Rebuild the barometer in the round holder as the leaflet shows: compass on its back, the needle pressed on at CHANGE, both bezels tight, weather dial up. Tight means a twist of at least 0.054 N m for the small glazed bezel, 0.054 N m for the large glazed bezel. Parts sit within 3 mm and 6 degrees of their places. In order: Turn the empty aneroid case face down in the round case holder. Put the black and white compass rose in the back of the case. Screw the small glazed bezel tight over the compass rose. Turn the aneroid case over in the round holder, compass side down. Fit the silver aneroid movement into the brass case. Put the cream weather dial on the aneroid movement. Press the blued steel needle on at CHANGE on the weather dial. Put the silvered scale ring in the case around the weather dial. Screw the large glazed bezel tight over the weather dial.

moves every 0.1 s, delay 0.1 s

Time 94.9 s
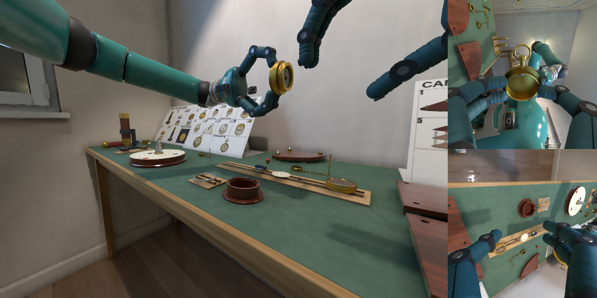C509 R532489295471588537433454558063t500459645i512539646m488539647e612447239 L524482333567510426500401486040t500529630i512472631m488472631e424460336

R487532468477500483500 L491518500522497524500
R488530470479500484500 L491519499521497523500e495477493
R491523477485501487500 L492521498521497523500t500490495m500508497e499478494
R494515485490501492500 L492522499522497524500
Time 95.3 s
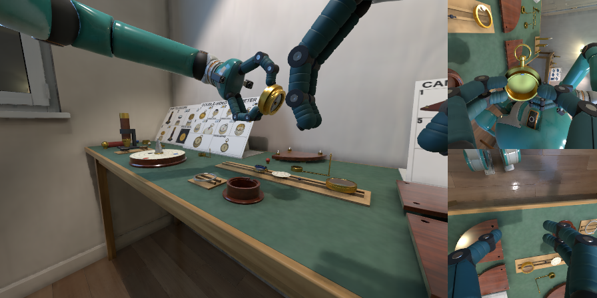C509 R527502281495600507426492567063t500459645i512539646m488539647e600444252 L521492333559554440534416457040t500529630i512472631m488472631e422450333

R497506493495500496500 L491525499522497524500t500489495m500509497
R499502498 L491527498521497523500t500488495i500511496
L490531498521497523500t500489495i500510496m500508497
L490534499522497524500
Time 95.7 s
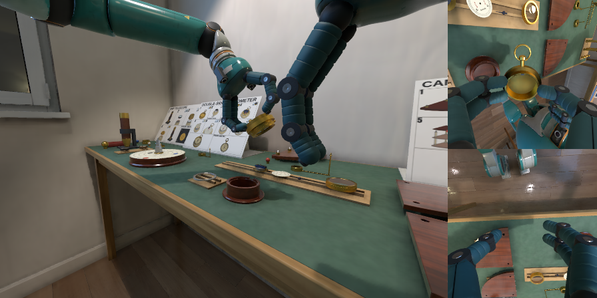C509 R526505278500600500427500568063t500460645i512539646m488539647e597444255 L516503333536586465560449438040t500529630i512472631m488472631e425444333

L490535499521497523500m500509497e527489505
L491533499520497521500t500488495i500511496e531489505
L493525499515498516500t500487494m500510497e527492504
L495517499510499510500
